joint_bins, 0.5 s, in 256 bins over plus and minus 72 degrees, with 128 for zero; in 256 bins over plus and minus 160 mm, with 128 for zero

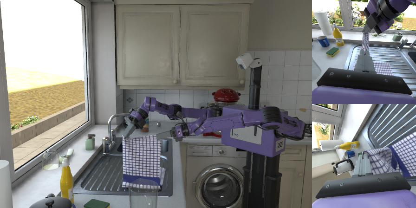R joints 97 41 101 65 -92 -81 -51, 755 -322 269, 69 -9 -71, -71 -22 -67, 2. L joints 113 3 67 79 -142 -26 -89, 635 -199 264, 69 -67 -27, -72 -69 -13, 3. Torso joints 778. Camera 1502 754 634, -66 -74 -15, -75 66 0

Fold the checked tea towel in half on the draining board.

127 141 126 140 138 118 97 6 134 117 121 130 129 130 118 3 128
